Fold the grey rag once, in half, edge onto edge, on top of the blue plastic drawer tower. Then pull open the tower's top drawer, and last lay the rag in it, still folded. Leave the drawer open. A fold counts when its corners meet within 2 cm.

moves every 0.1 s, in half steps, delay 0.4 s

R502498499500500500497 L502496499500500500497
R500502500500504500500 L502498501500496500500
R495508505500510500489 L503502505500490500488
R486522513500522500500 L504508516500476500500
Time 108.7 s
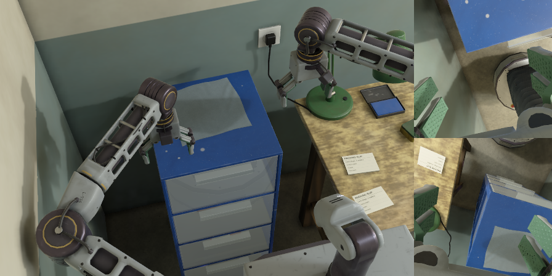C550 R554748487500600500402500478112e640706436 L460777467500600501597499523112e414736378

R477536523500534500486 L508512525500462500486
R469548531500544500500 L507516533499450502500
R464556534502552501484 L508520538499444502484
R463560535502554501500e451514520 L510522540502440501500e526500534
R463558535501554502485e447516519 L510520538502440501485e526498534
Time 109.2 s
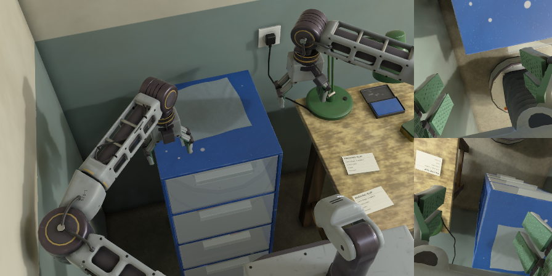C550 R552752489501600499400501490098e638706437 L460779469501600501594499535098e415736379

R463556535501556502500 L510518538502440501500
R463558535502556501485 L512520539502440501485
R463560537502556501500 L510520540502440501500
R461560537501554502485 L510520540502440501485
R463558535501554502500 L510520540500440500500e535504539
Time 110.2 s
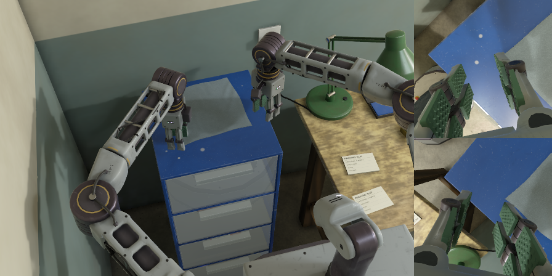C550 R530786511500600500443501582034e608720447 L465792493500600499504501600035e429738398

R495510505502514501500 L505502505502486501500
R500502500 L504498501
hold
hold
hold
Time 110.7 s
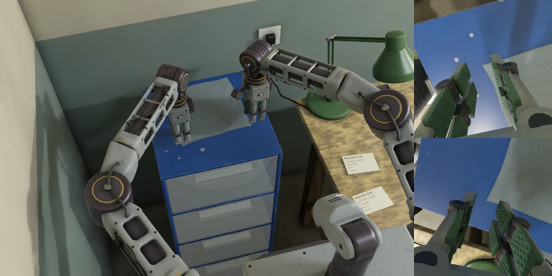C550 R524796517500600500469500595030e598727448 L466796499500600500471500596031e434739403

hold
R505494497 L503494497
R505494495 L504494495
hold
R503496497 L503496497
hold
L502496499
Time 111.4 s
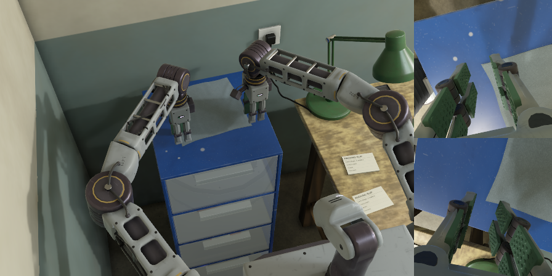C550 R524795517500600500470500596030e598727448 L466795499500600500470500596031e434740403

R502500499 L502500499
R502508499 L501508498
R500522500500498500500 L501520498500498500500
R497536503e477526502 L499534498
R495544505500498500500 L498544499500498500500
R495542503 L498542499
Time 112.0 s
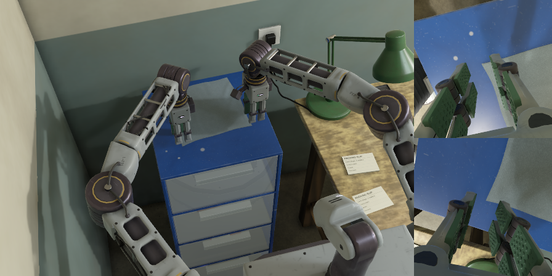C550 R524796517500600500470500596030e598728448 L466796499500600500470500596031e434740403

R500536500502498501500 L501534498500498500500
R502522499 L501522496
R503510497 L502518494e508506508
R503508497 L501518496498500501500
R502508499498500499500
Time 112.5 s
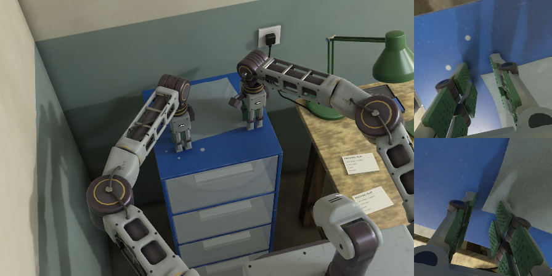C550 R522807519500600500469500595030e595733449 L466807500501600500468500595031e434744403

L501518496
hold
L502514494
L502510494
R503506497498500499469 L502506494496500501469
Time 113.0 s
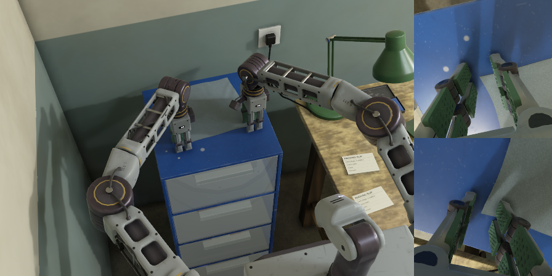C550 R522808518500600501468499595030e595733449 L466807500500600502468498595031e434744403

hold
hold
hold
hold
hold
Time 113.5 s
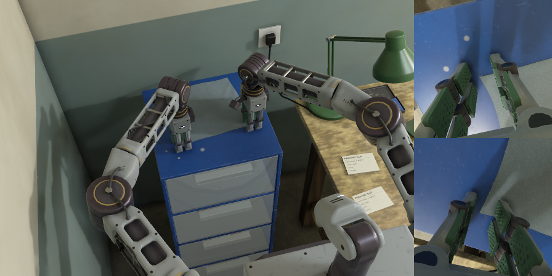C550 R522808519499600501469499595014e595733449 L466807500500600502468499595019e433744403

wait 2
R503494497 L503494497
R504480495 L504480495
R505458489 L505458489
R510440480 L507440481
R513434466 L513434468
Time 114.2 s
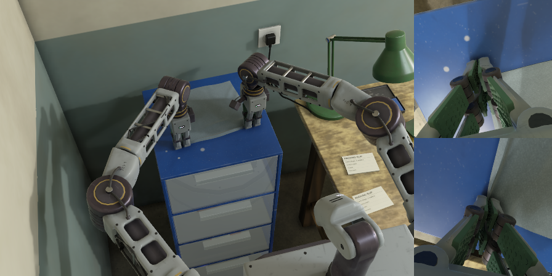C550 R522808519499600500468500595002e595733449 L466807500500600500468500595002e434744403

R516436457 L516436457e488472484
R517438453 L517438455
R517438453e526458489 L519438455
R516438457 L518440457
R514444458 L516444459
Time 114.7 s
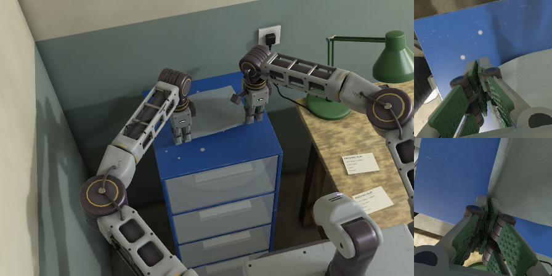C550 R524796514500600501469499595002e600726448 L467795495500600501468499595002e431740401

R511460468 L513458468
R508474479 L510472480
R505486491 L507488491
hold
hold
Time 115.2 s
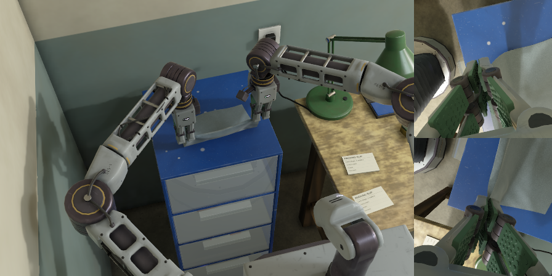C550 R528780502500600500469499595002e611713444 L472779483500600501468499595002e426732393

R503498497
hold
hold
hold
L501496498
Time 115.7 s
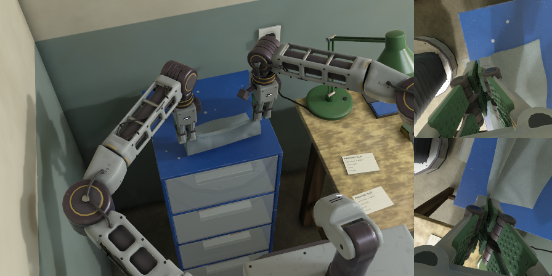C550 R528779501500600500469500595002e612712444 L472778482500600500468500595002e426732393

hold
R502498501 L502498501
R499502510502498501500 L500500508502500501500
R496508524506498502500 L497506520506500502500
R491518541508500502500 L492518537508500502500
R487528553510500503500 L488530551510500503500
R484538556510500503500 L485536554507500504500e525512528
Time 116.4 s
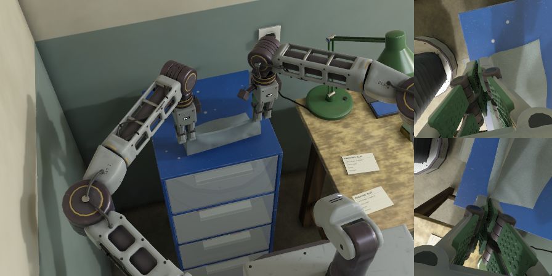C550 R528779501500600500468500595002e611712444 L472778483500600500468500595002e426732393

R483540553507500504500 L484540551507500504500e525512528
R485540546507500504500 L485542546508500502500
R489542539508500502500 L487542538508500502500
R491544531508500502500 L490542530508500502500
R493542527506500502500 L491542526508500502500
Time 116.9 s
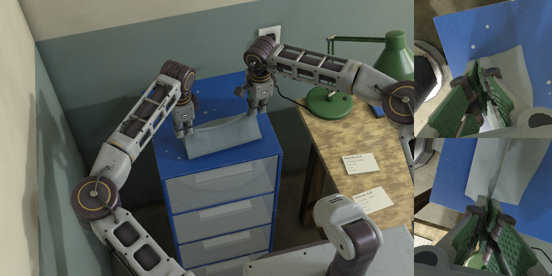C550 R524787514498600506468494594002e603720447 L469785495498600505468494595002e430735399

R496540522506500502500 L492540521506500502500
R498536516506500502500 L496536515505500504500
R499528510 L497528512
R500518506503500503500 L498520506
R501508502
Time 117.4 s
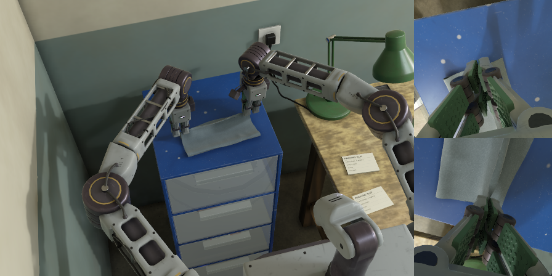C550 R521799524497599511468489594002e596730448 L465798504497599511468489594002e433741403

L502498499
L502496499502500501500
hold
hold
hold
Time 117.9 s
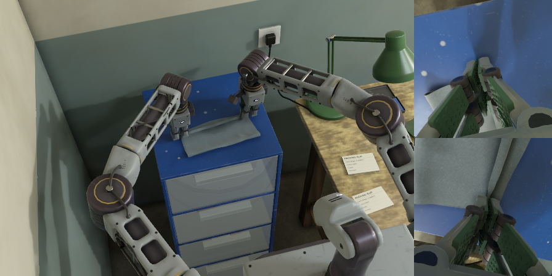C550 R520806527495599513468486594002e595733449 L464804507495599513468486594002e434743403

R503498497500500500520 L501496496500500500520
hold
L502496499
hold
R502494499 L502494499
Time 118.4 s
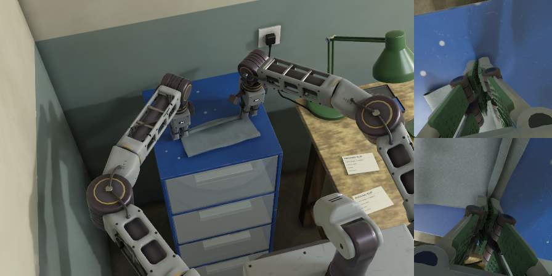C550 R520805527495599513468486594003e595733449 L464804507495599513468486594007e434743403

R502486499 L503486497
R503474497500500500504 L501474496500500500504e509490507
R505456495 L501456496e509482505
R508442492500500500509 L499440496500500500511e509480505
R510434493 L500434494e509480505
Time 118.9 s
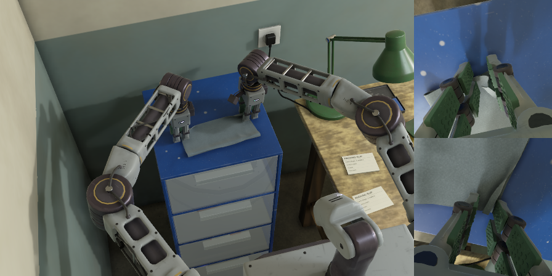C550 R520805527495599513468486594022e595732449 L464803507495599513468486594022e434743403

R508440492500500500503 L500440494500500500503e509480505
R506458493 L501458496
R504476495 L501474496
hold
R503494497
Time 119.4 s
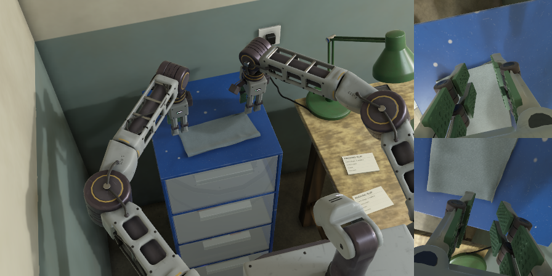C550 R521792526495599513468486594035e596727448 L464791506496599513468486594036e434738402

L502496499
hold
R504498495500498500503 L499496496500500500506
R503498490499492502500 L491494495
R501498482501482504509 L479492492500500500517
R501500467500468508500 L464488488
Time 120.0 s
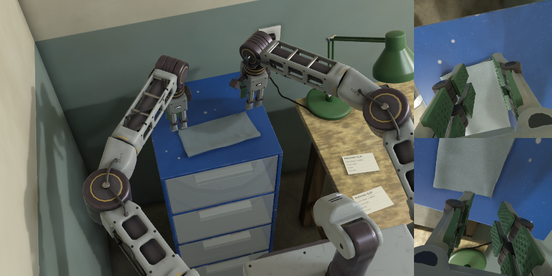C550 R521788526496599513468486594036e597724447 L463787506496599513468486594036e434735402

R501502452499456512509e548494505 L454484485500500500524
R501502444500446515500 L448484486
R500502442500442515510 L448484486500500500524
R500502440498440514500 L446484485e489496489
R498504439498440514511 L448486486500500500523e489494487
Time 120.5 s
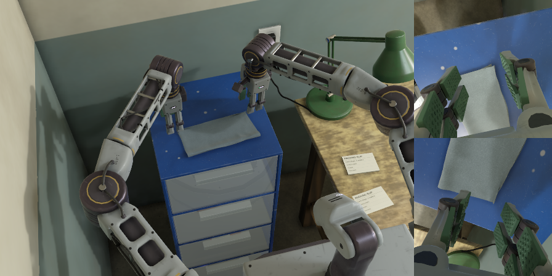C550 R521789521489599511452485587048e606722448 L457785505496599513468486594060e430735399

R498504439498440514500 L448486486
R498504439498440514510 L452486487499500502515
R500504440498440514500 L464488488
R500504440498440514510 L479490492
R501504438498440514500 L493494496
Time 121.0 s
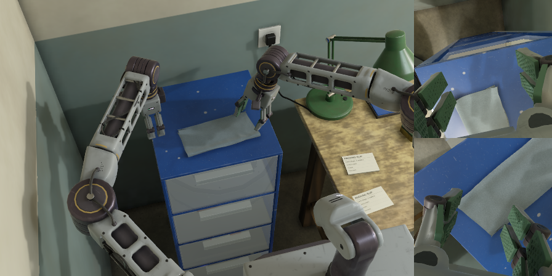C550 R520790505473596501417476550073e621725449 L442782501496599513469486594104e425735394

R501510438498444516508e511532505 L501496498
R503530437497452518500
R507548436497462520500
R509558444494480521500
R509558459493494517500
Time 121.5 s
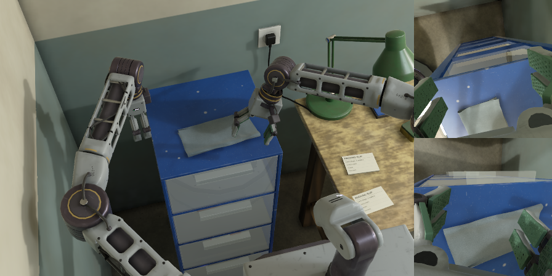C550 R519792489465592482407464499092e628733450 L435780500495599513469486594112e424735392

R507546473495500511500
R505526483498502508500
hold
R503500497
hold
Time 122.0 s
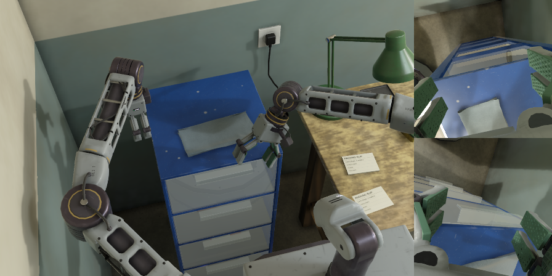C550 R521806475456584470416449480097e638744450 L435780500495599513469486594112e424735392

hold
R495508496
R488520497e478504506
R483532495e471512508
R481536495
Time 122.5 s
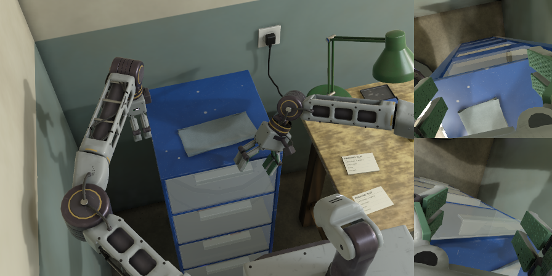C550 R521809474453583470417447481097e639746449 L435780500495599513469486594112e424735392

R483530493
R490522493
R495510495
hold
hold
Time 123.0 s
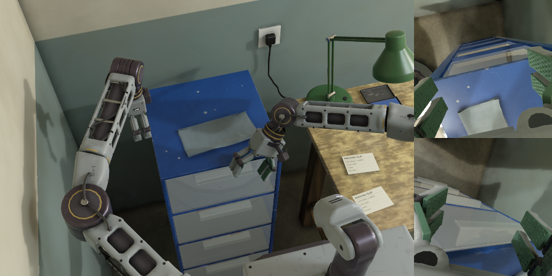C550 R517816473454583470417447481097e635748451 L435780500495599513469486594112e424735392

R502496499500500500460
R501496498500500500460
R501496498500500500460
R502498499500500500460
R502498499500500500490
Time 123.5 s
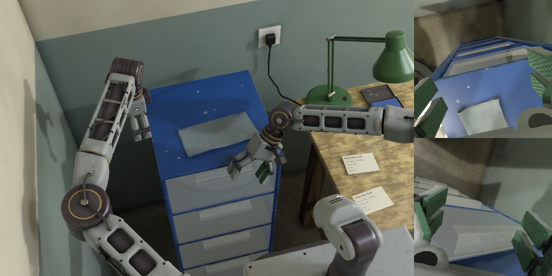C550 R515819472454583470417447481093e633749451 L435780500495599513469486594112e424735392

R501498498501500496490
R499498498502500494490
R499498498502500494490
R499498498502500492490
hold
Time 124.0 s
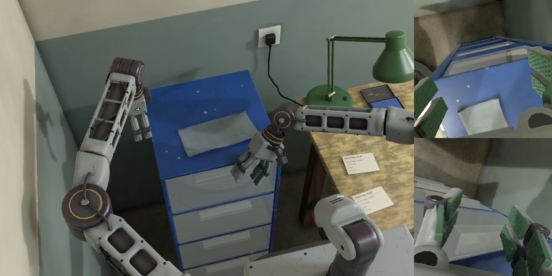C550 R516819472451582469419445481065e635750451 L435780500495599513469486594112e424735392

hold
R497498497
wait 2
R499498489
R501498480
R504498462500498492500
R509498444498498491500
R515498425e511484497
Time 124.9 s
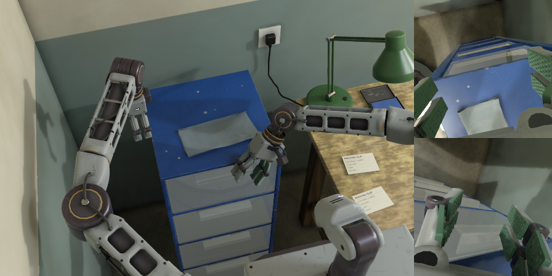C550 R516819472451582470419444481063e635750450 L435780500495599513469486594112e424735392

R517498416496496491500e514480496
R517498409e509478496
R517498409
R517498407496496491500
R519498408
